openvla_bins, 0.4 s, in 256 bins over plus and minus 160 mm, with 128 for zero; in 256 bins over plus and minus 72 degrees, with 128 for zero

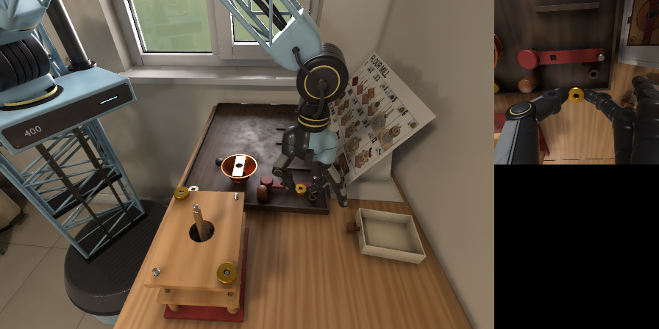R 135 52 587, 3 75 66, 98 12 -18, 24, tips 0 -25 176, 30 98 176, 0 22 178, -30 98 175. Camera 1364, -3 -75 -66

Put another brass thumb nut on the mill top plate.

117 107 105 128 110 112 15 128 128 128 128 128 128 128 128 128 128 128 128
